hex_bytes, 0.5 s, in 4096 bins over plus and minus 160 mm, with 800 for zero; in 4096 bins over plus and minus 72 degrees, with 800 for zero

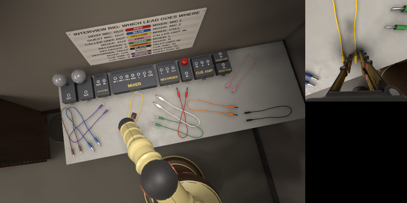R -127 1272 74, -1 100 -8, 98 0 -21, 25. Base. Camera 1294, -1 98 21, 100 1 0

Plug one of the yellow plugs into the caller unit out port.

8047FD803800800800FFF800800800
